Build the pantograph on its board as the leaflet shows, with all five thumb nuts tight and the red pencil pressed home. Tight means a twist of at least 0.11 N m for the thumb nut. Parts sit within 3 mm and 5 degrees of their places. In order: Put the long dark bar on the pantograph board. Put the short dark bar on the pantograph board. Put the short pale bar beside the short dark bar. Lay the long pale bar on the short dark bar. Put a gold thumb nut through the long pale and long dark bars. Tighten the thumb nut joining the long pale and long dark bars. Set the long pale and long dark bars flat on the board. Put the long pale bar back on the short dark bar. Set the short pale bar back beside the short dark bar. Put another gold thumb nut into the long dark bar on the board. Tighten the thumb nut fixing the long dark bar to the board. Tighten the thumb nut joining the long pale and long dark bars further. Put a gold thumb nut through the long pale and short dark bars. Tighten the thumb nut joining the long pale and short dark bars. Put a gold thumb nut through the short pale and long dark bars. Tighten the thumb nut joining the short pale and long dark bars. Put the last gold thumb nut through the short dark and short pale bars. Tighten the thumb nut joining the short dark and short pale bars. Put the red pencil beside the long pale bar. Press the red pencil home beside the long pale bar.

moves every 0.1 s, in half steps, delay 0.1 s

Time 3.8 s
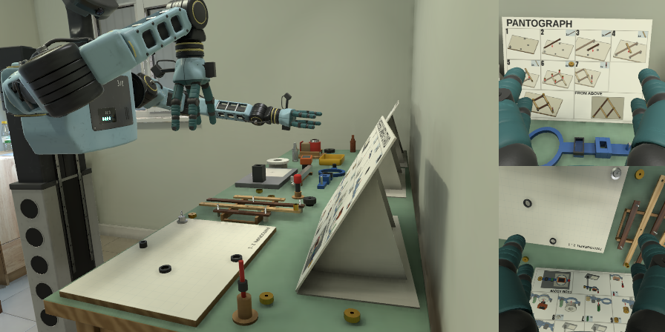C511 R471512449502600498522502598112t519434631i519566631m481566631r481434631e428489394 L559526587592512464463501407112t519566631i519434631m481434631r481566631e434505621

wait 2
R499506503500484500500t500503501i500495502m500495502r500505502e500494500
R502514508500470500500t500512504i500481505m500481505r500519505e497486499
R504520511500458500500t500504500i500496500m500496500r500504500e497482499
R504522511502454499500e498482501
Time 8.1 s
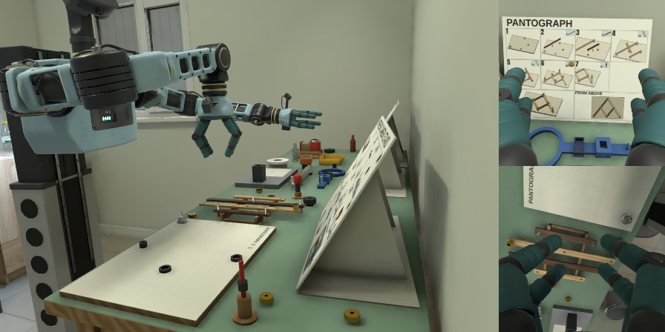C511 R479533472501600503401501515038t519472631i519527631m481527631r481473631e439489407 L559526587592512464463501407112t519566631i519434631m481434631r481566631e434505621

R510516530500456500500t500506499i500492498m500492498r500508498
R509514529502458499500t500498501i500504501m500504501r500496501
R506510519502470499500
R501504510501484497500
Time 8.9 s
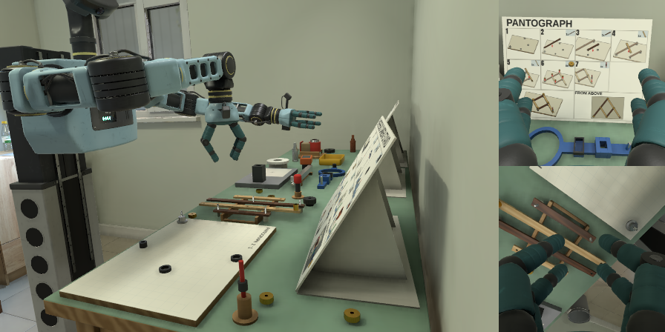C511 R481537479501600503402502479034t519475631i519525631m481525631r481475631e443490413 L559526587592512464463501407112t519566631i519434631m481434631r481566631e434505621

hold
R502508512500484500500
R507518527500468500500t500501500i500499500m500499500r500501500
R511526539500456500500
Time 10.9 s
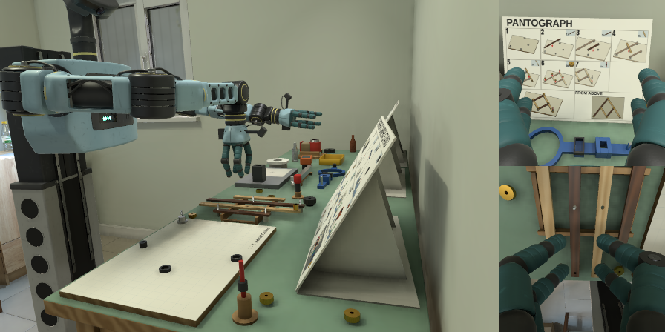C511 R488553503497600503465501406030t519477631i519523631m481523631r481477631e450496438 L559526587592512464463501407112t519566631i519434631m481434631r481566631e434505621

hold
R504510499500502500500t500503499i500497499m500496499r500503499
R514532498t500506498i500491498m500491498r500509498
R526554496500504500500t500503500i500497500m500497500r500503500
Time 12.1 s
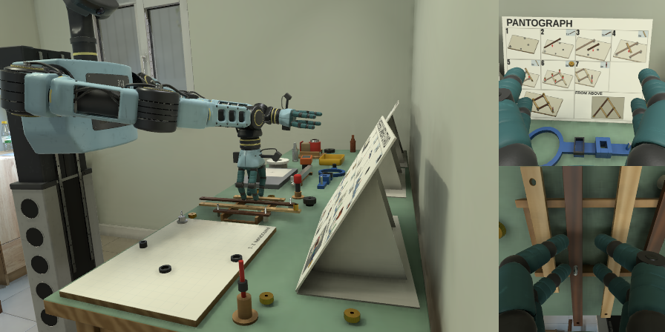C511 R498571503498600502463501407025t519479631i519521631m481521631r481479631e449504445 L559526587592512464463501407112t519566631i519434631m481434631r481566631e434505621

hold
R492500509t500503499i500496499m500496499r500504499
R487504517t500511496i500484494m500484494r500516494
R486510515t500504499i500493498m500493498r500507498
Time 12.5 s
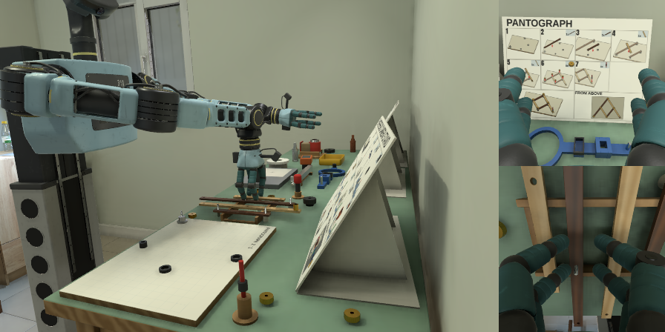C511 R497571503498600502463502407022t519481630i519519630m481519630r481481630e449504445 L559526587592512464463501407112t519566631i519434631m481434631r481566631e434505621

R490514508t500511496i500483493m500483493r500517493
Rt500495502i500507503m500507503r500493503
R497506499t500494503r500491504
Rm500512504r500488504
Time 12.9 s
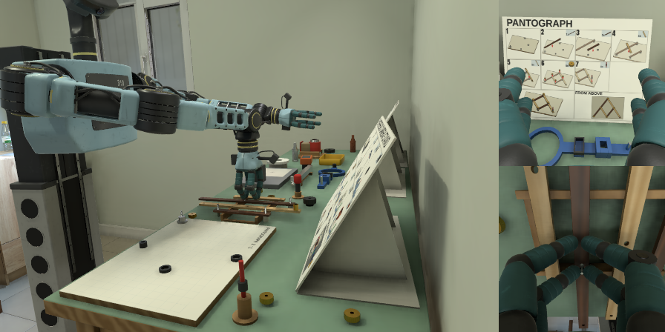C511 R496573505498600502462501407008t519486629i519510628m481511628r481489628e449505446 L559526587592512464463501407112t519566631i519434631m481434631r481566631e434505621

Rm500506502r500494502
Rm500502501r500498501
hold
R497502499r500501500
R497506499
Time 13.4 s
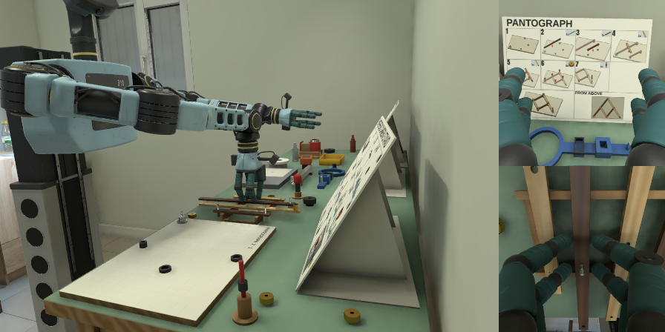C511 R496573505498600502462501407020t519482631i519518631m481519631r481481631e449505447 L559526587592512464463501407112t519566631i519434631m481434631r481566631e434505621

R496512499
R496516499
R496514499
hold
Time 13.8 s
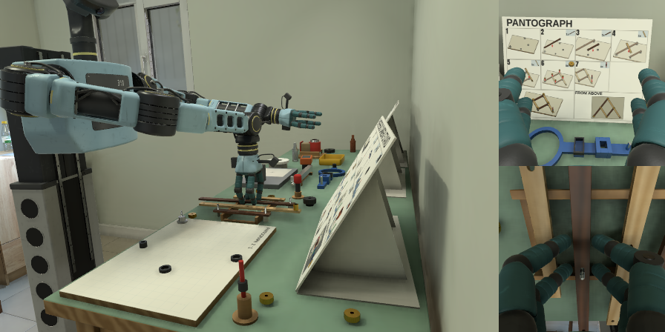C511 R496575505498600502463501407020t519482631i519518631m481519631r481481631e449506447 L559526587592512464463501407112t519566631i519434631m481434631r481566631e434505621

hold
hold
Rt500505500i500496501m500494500r500506500
hold
Rt500506500i500495500m500494500r500506500
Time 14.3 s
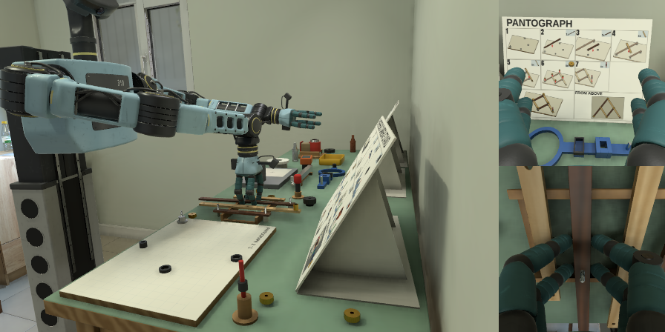C511 R496576505498600502463502407018t519483631i519517631m481518631r481482631e449506447 L559526587592512464463501407112t519566631i519434631m481434631r481566631e434505621

Rt500504499i500495498m500494498r500505498
Rt500510496i500484493m500483493r500516493
Rt500517491i500474486m500474486r500526486
Rt500519490i500471484m500471484r500528484
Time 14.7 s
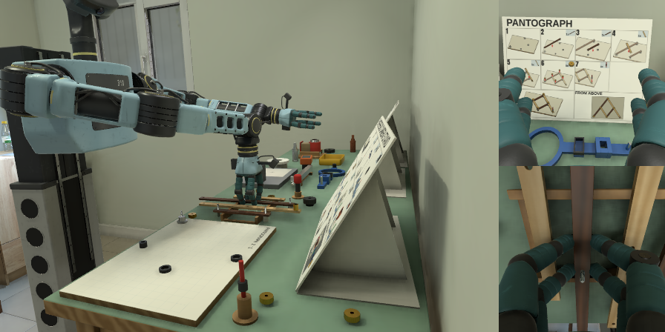C511 R496576505498600502463502407013t519486631i519515631m481515631r481486631e449506447 L559526587592512464463501407112t519566631i519434631m481434631r481566631e434505621

Rt500518491
hold
Rt500517492r500527485
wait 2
R497492499
R497482499
R497464499
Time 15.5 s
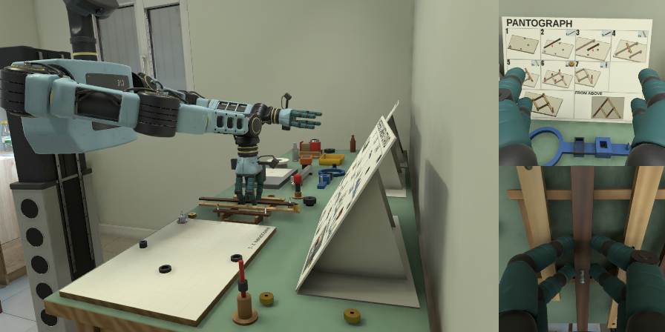C511 R496576505498600502463502407012t519487630i519515631m481514631r481487631e449506447 L559526587592512464463501407112t519566631i519434631m481434631r481566631e434505621

R497450499
R496442499
R496440499
R496456499500502500500
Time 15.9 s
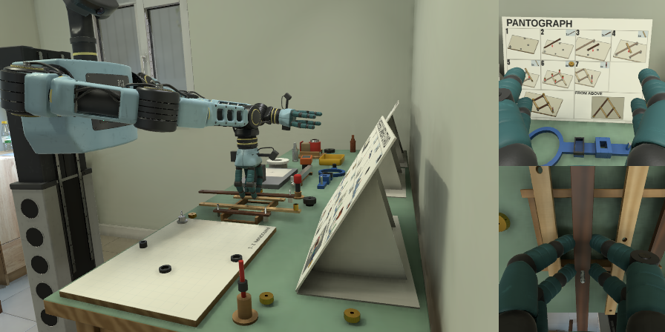C511 R496569505498600502463502407012t519487630i519515631m481514631r481487631e449503446 L559526587592512464463501407112t519566631i519434631m481434631r481566631e434505621

hold
hold
hold
hold
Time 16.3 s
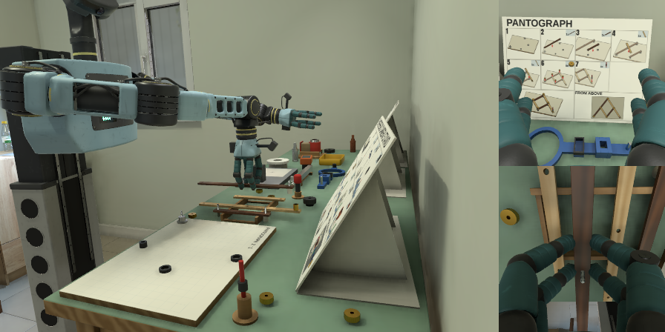C511 R496564505498600502462502408012t519487630i519515631m481514631r481487631e450500445 L559526587592512464463501407112t519566631i519434631m481434631r481566631e434505621

R484496459500510500500
R470496421500520500500
R458494390500528500500
R453496381501530502500
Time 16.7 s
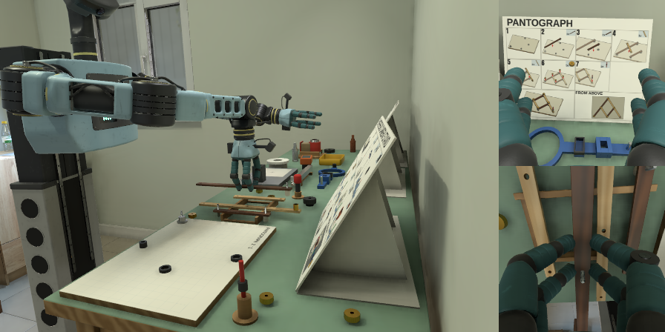C511 R493563498499600502456502410012t519487630i519515631m481514631r481487631e449500439 L559526587592512464463501407112t519566631i519434631m481434631r481566631e434505621

R453496381501530502500
R455496382499530503500
R456496384499530503500
R458496392499528503500
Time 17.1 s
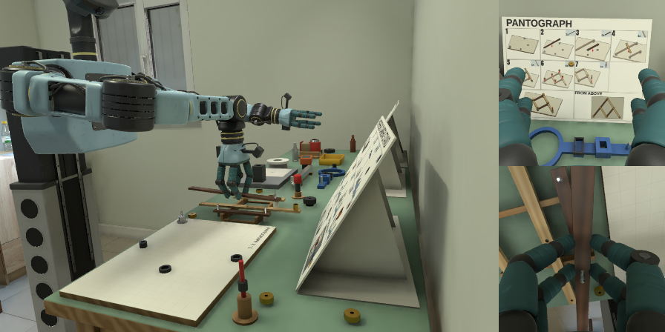C511 R487563481499600503443502418012t519487630i519515631m481514631r481487631e444500418 L559526587592512464463501407112t519566631i519434631m481434631r481566631e434505621

R468496422499520503500
hold
R491498486
hold
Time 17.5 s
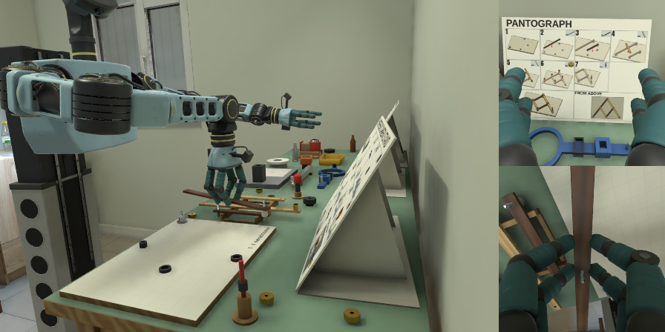C511 R482562467499600503432502426012t519487630i519515631m481514631r481487631e437500406 L559526587592512464463501407112t519566631i519434631m481434631r481566631e434505621

hold
hold
R484500465500510500500
R471504436500520500500
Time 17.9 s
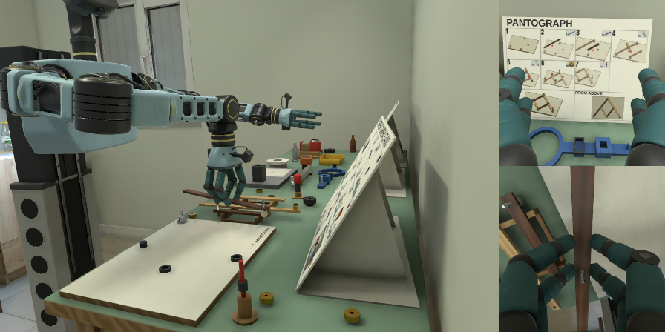C511 R482562467499600503432501426012t519487630i519515631m481514631r481487631e437500405 L559526587592512464463501407112t519566631i519434631m481434631r481566631e434505621

R461506412501526502500
R459508406499528503500
R459510406499528504500
R463512413499526503500
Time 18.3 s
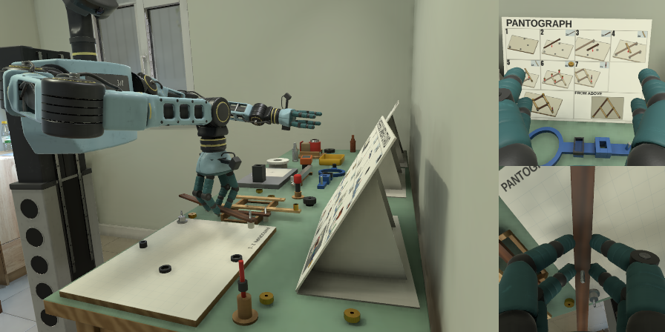C511 R476563453499600503422501437012t519487630i519515631m481514631r481487631e429500396 L559526587592512464463501407112t519566631i519434631m481434631r481566631e434505621

R473520437499518503500
R486526465
R494524487
hold
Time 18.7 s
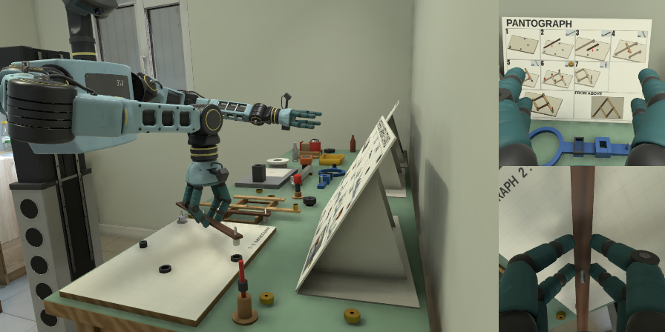C511 R472567443498600503416499445012t519487630i519515631m481514631r481487631e421500389 L559526587592512464463501407112t519566631i519434631m481434631r481566631e434505621

hold
hold
hold
R498502501
R499506503t500516493i500471484m500471484
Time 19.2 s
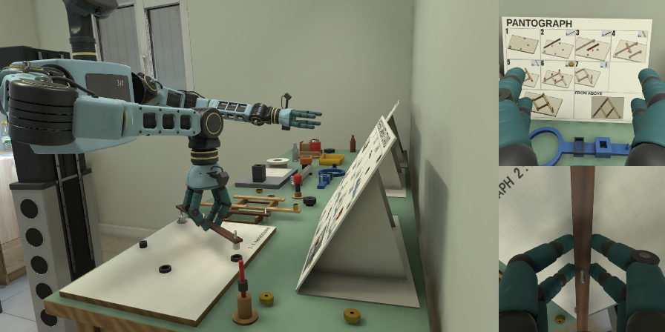C511 R472568443497600502416499445012t519487630i519515631m481514631r481487631e421501389 L559526587592512464463501407112t519566631i519434631m481434631r481566631e434505621

R499508503
R498508501
hold
hold
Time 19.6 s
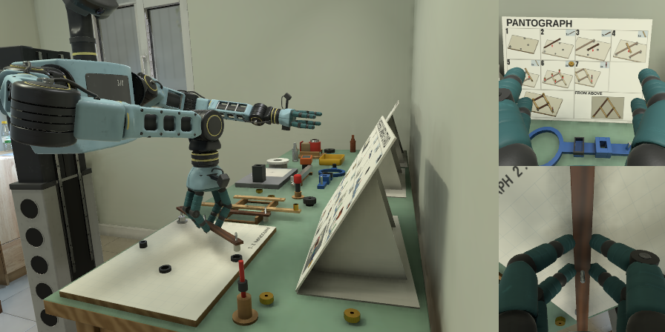C511 R472570443497600502417499445012t519487630i519515631m481514631r481487631e421501390 L559526587592512464463501407112t519566631i519434631m481434631r481566631e434505621

hold
R497504499
R497508499
R498510501
R498510501
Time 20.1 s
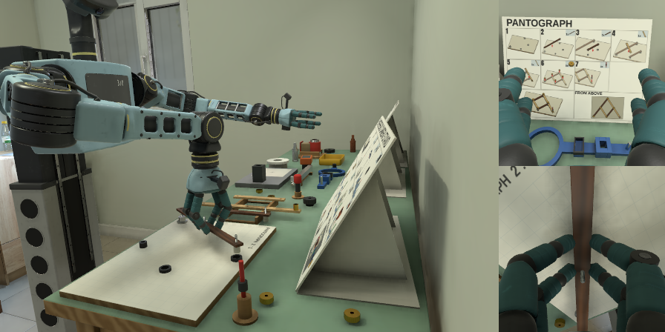C511 R472571443497600502417499445012t519487630i519515631m481514631r481487631e421502390 L559526587592512464463501407112t519566631i519434631m481434631r481566631e434505621

R498510501
R497510499
hold
hold
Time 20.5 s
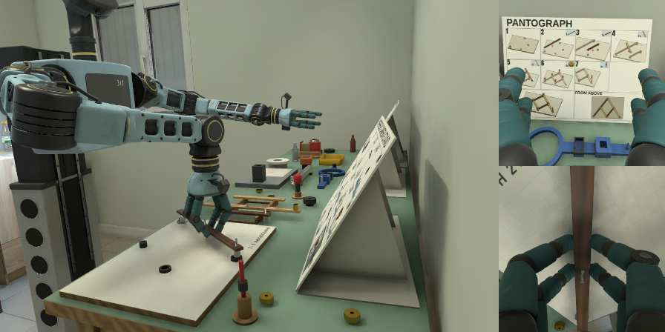C511 R472572444497600502416499445012t519487631i519515631m481514631r481487631e422502390 L559526587592512464463501407112t519566631i519434631m481434631r481566631e434505621

R499500498
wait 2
R501500496
R501502496
R501504496
R501506496
R501508496
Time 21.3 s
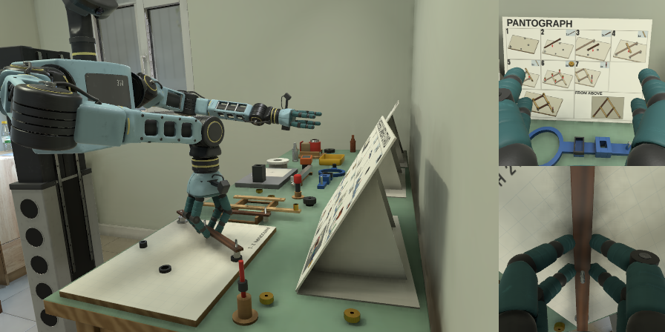C511 R472573444497600502417499445012t519487631i519515631m481514631r481487631e422503390 L559526587592512464463501407112t519566631i519434631m481434631r481566631e434505621

R501510496
R501510496
R501510496
hold
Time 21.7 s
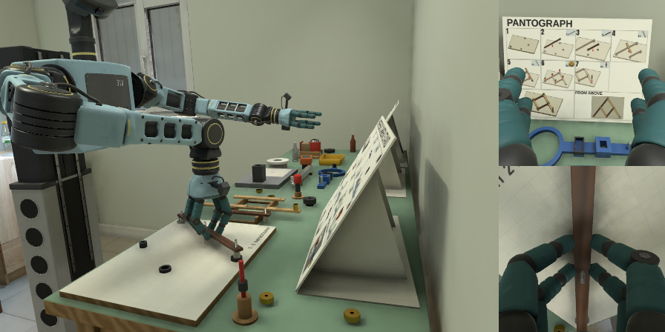C511 R472574444497600502416499445012t518487630i519515631m481514631r481487631e422503390 L559526587592512464463501407112t519566631i519434631m481434631r481566631e434505621

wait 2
R499506498
R499504498
R497502499
hold
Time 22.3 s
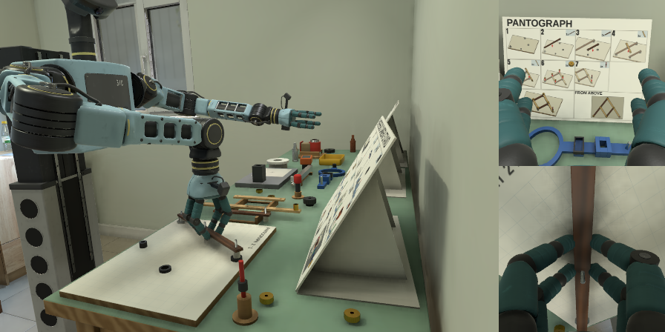C511 R472574444498600502416499445012t518487630i519515631m481514631r481487631e422503390 L559526587592512464463501407112t519566631i519434631m481434631r481566631e434505621

hold
hold
R497504499m500471483
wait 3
R497502499
R497500499
R497498499
hold
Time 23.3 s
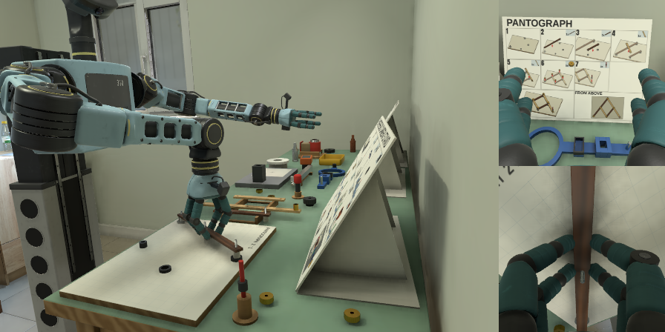C511 R472574444498600502416499445012t519487630i519515631m481514631r481486631e422503390 L559526587592512464463501407112t519566631i519434631m481434631r481566631e434505621

hold
R497496499
R497494499
hold
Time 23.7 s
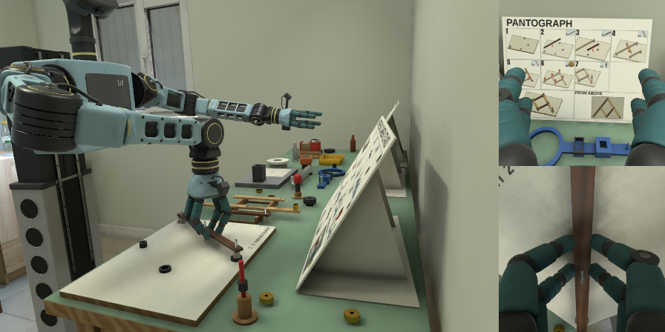C511 R472574444498600502416499445012t519487630i519515631m481514631r481486631e422503390 L559526587592512464463501407112t519566631i519434631m481434631r481566631e434505621

hold
hold
R497498499500502500500
R497496499
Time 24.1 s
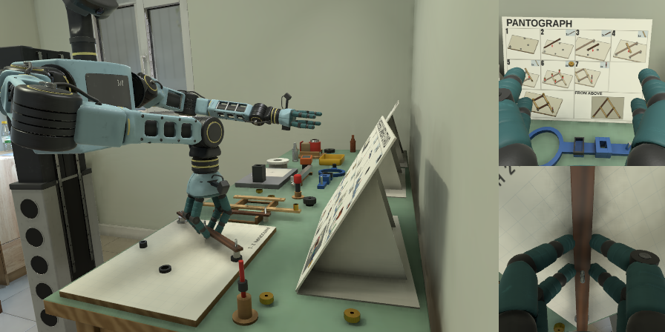C511 R472573444497600502417499445012t519487630i519515631m481514631r481486631e421503390 L559526587592512464463501407112t519566631i519434631m481434631r481566631e434505621

hold
hold
hold
R497502499
hold
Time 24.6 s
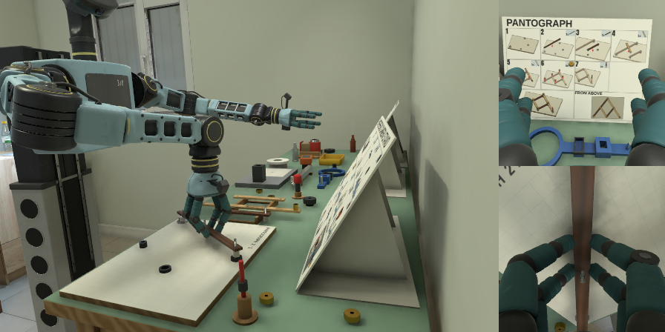C511 R472573444497600502416499446012t519487630i519515631m481514631r481486631e421503390 L559526587592512464463501407112t519566631i519434631m481434631r481566631e434505621

R497504499
R497504499
R497506499
R496506499
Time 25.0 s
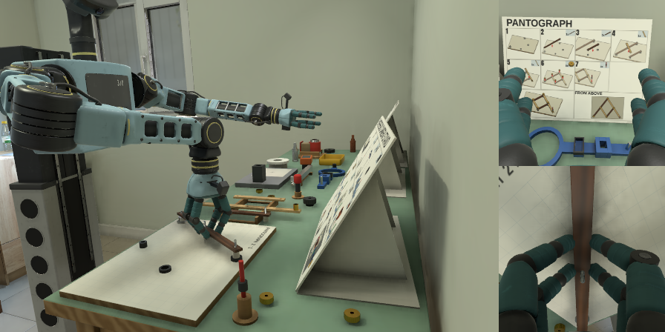C511 R472573443497600502416499446012t519487630i519515631m481514631r481486631e421503390 L559526587592512464463501407112t519566631i519434631m481434631r481566631e434505621

R497506499
R497506497
hold
hold
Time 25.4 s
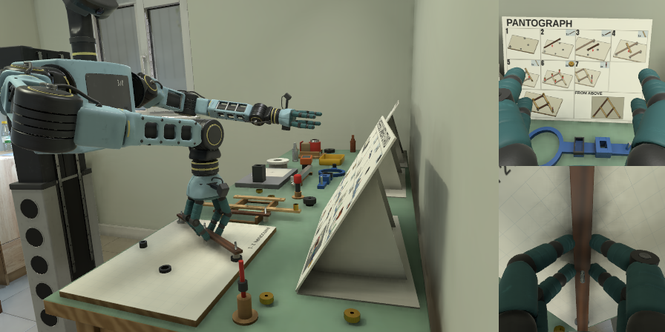C511 R472574443497600502416499446012t519487631i519514631m481514631r481486631e421503390 L559526587592512464463501407112t519566631i519434631m481434631r481566631e434505621

hold
R497502499
R497504499
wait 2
R497502499t500508497i500484493m500484493r500514494
R497500499t500501500i500501500m500500501r500500501
Rt500498500i500502500m500502500r500498500
Rt500496500i500504500m500504500r500496500
Rt500493500i500506500m500506499r500493499
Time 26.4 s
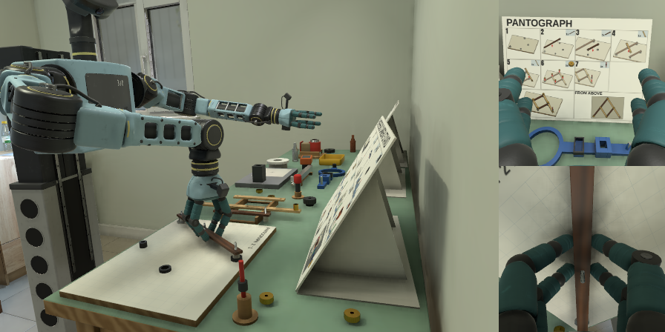C511 R472574443497600502416499446016t519484631i519517631m481517632r481484631e421503390 L559526587592512464463501407112t519566631i519434631m481434631r481566631e434505621

Rt500494500m500506499
Ri500503500m500504500r500496500
Rt500499500m500501500
R499488498
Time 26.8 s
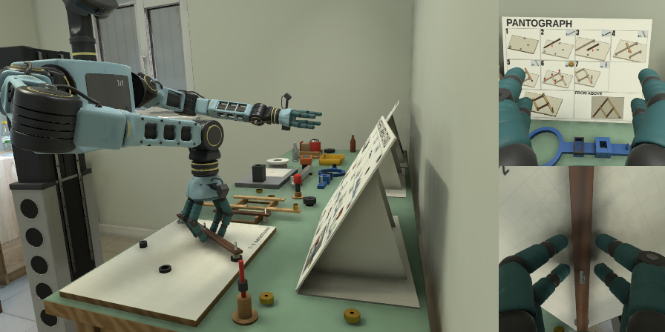C511 R472575443497600502416499446028t519478631i519522631m481522631r481478631e421503390 L559526587592512464463501407112t519566631i519434631m481434631r481566631e434505621

R499468498
R499448498e500474494
R497436499
R497446499
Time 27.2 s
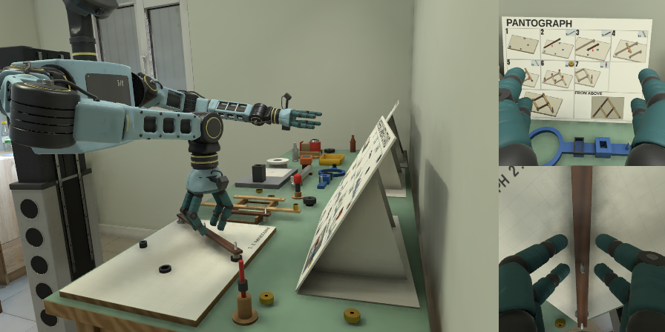C511 R472569443498600502416499446028t519478631i519522631m481522631r481478631e421502390 L559526587592512464463501407112t519566631i519434631m481434631r481566631e434505621

R497466499
R497486499
hold
hold
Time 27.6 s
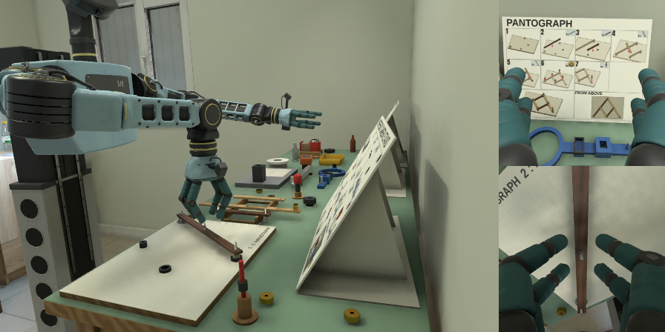C511 R472564443498600502416499446028t519478631i519522631m481522631r481478631e421499389 L559526587592512464463501407112t519566631i519434631m481434631r481566631e434505622

R516498529502486499500
R536498558501472497500
R550498583501462497500
R556496589501458497500
R556496589501458497500
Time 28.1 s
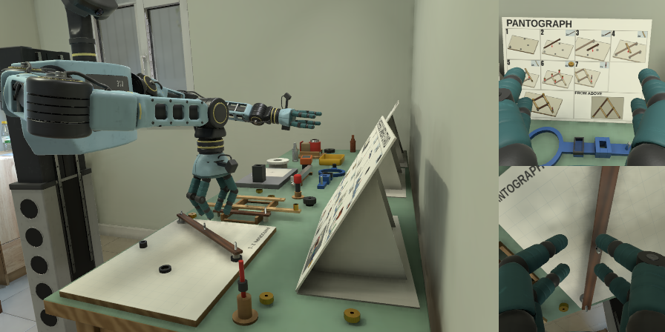C511 R477563451497600502423500436028t519478631i519522631m481522631r481478631e428499394 L559526587592512464463501407112t519566631i519434631m481434631r481566631e434505621

R556494587501456497500
R556496587501456497500
R553498584501458497500
R541512573503466495500
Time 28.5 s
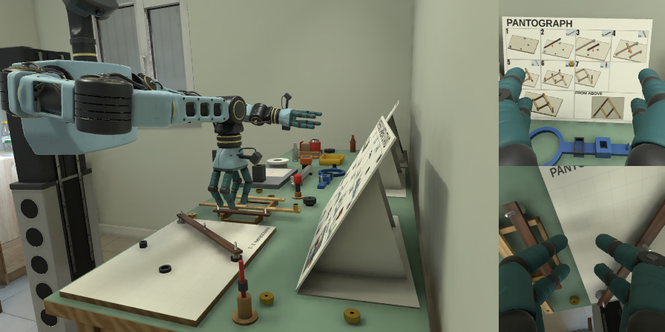C511 R486563465497600502442500419028t519478631i519522631m481522631r481478631e439500408 L559526587592512464463501407112t519566631i519434631m481434631r481566631e434505622

R526526559503474495500
R515540546501480497500
R511540539501482497500
R507530527
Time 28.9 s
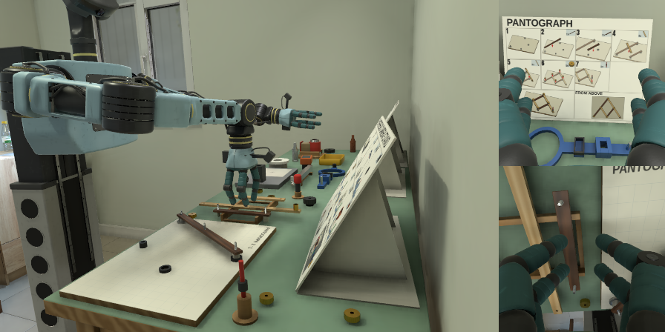C511 R492566476497600502456501410028t519478631i519522631m481522631r481478631e444502419 L559526587592512464463501407112t519566631i519434631m481434631r481566631e434505622

hold
hold
hold
hold
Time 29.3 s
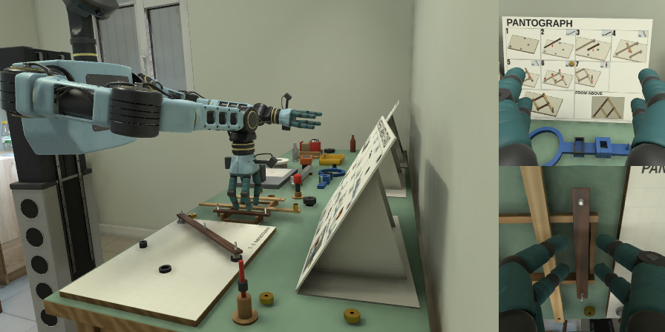C511 R493570480498600502462501408028t519478631i519522631m481522631r481478631e445503422 L559526587592512464463501407112t519566631i519434631m481434631r481566631e434505622

R497508499500498500500
R497516499
R496522499
R495522497
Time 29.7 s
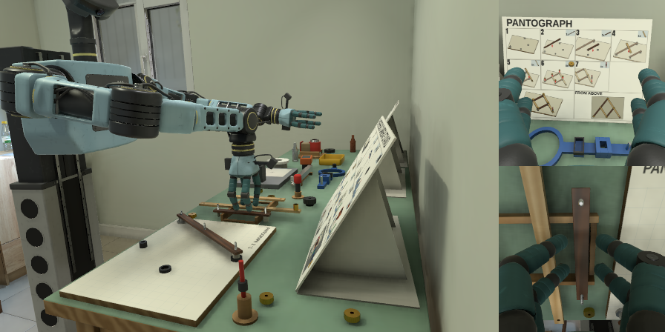C511 R493571480498600502462501407028t519478631i519522631m481522631r481478631e445504422 L559526587592512464463501407112t519566631i519434631m481434631r481566631e434505622

R497522497499500498500
R497522497
R497516499
R497508499
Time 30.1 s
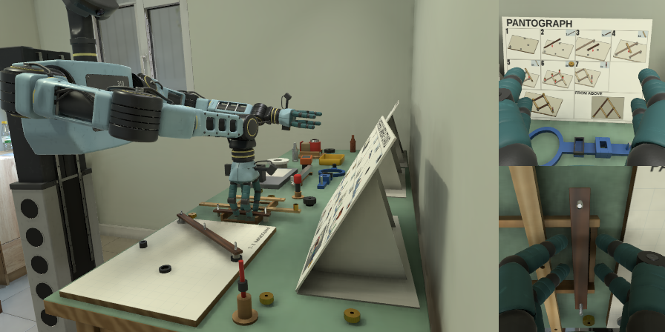C511 R493575480498600502462501407028t519478631i519522631m481522631r481478631e445506423 L559526587592512464463501407112t519566631i519434631m481434631r481566631e434505622

hold
hold
Rt500505500i500495500m500495500r500505500
hold
Rt500505500i500495500m500495500r500505500
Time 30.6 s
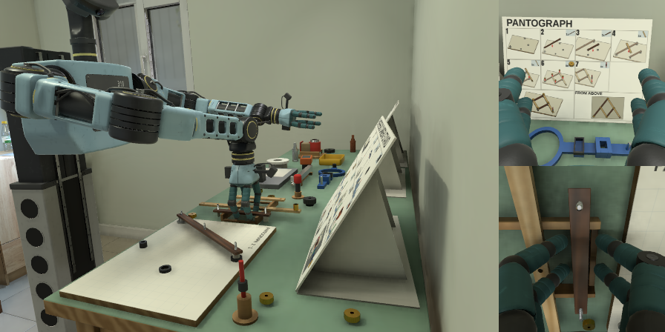C511 R493577480498600502462501407026t519479631i519521631m481521631r481479631e445506423 L559526587592512464463501407112t519566631i519434631m481434631r481566631e434505622

Rt500505500i500495500m500495500r500505500
Rt500505500i500495500m500495500r500505500
Rt500499500i500499500m500495500r500505500
Rt500504498i500493497m500494497r500507497
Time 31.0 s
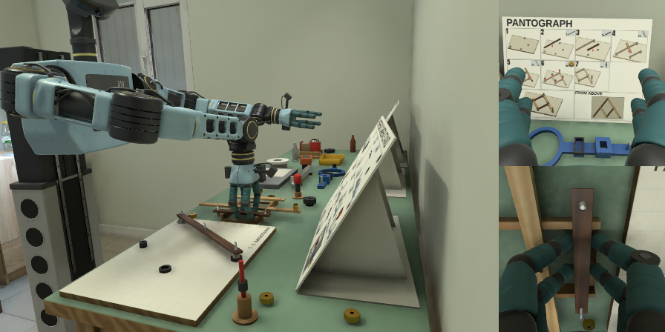C511 R493577480498600502462501407015t519485631i519516632m481516631r481484632e445506423 L559526587592512464463501407112t519566631i519434631m481434631r481566631e434505622

Rt500511495i500482492m500483492r500517492
Rt500518492i500473486m500474486r500526486
Rt500518491i500472485m500473485r500527485
Rt500518492
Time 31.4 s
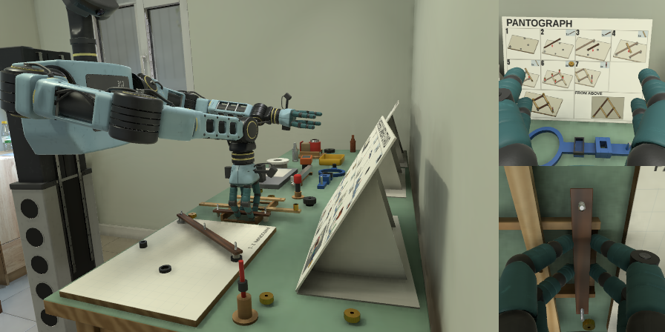C511 R493577480498600502462501407012t519486630i519514631m481514631r481486631e445506423 L559526587592512464463501407112t519566631i519434631m481434631r481566631e434505622

Rt500517492r500526486
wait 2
R497490499
R499480498
R500462500
R498448501
